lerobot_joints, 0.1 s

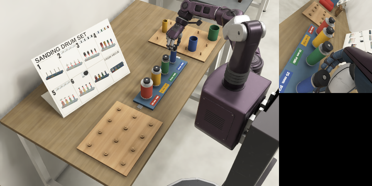R joints 86 58 -102 54 136 -80 -99, 505 -359 118, 0 1 -100, 7 100 1, 39, tips 13 14 105, 20 65 105, 5 65 105, -9 34 55, -18 33 50. Torso joints 733. Base. Camera -155 659 1107, 44 -50 -74, -75 -66 0
{"j1.pos": 86.0, "j2.pos": 57.5, "j3.pos": -102.2, "j4.pos": 53.7, "j5.pos": 135.9, "j6.pos": -79.5, "j7.pos": -98.9, "grip.pos": 48, "thumb_x.pos": 12.7, "thumb_y.pos": 13.7, "thumb_z.pos": 104.7, "index_x.pos": 20.2, "index_y.pos": 64.7, "index_z.pos": 105.0, "middle_x.pos": 5.4, "middle_y.pos": 65.0, "middle_z.pos": 105.4, "ring_x.pos": -8.6, "ring_y.pos": 34.2, "ring_z.pos": 55.2, "little_x.pos": -17.7, "little_y.pos": 32.5, "little_z.pos": 49.7, "t1.pos": 732.6, "forward.pos": 0.0, "left.pos": 0.0, "turn_left.pos": 0.0}

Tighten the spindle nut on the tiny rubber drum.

{"j1.pos": 86.0, "j2.pos": 57.5, "j3.pos": -102.2, "j4.pos": 53.7, "j5.pos": 135.9, "j6.pos": -79.5, "j7.pos": -98.8, "grip.pos": 32, "thumb_x.pos": 12.7, "thumb_y.pos": 24.7, "thumb_z.pos": 104.7, "index_x.pos": 20.2, "index_y.pos": 54.7, "index_z.pos": 105.0, "middle_x.pos": 5.4, "middle_y.pos": 54.0, "middle_z.pos": 105.4, "ring_x.pos": -8.6, "ring_y.pos": 34.2, "ring_z.pos": 55.2, "little_x.pos": -17.4, "little_y.pos": 32.4, "little_z.pos": 49.7, "t1.pos": 732.6, "forward.pos": 0.0, "left.pos": 0.0, "turn_left.pos": 0.0}
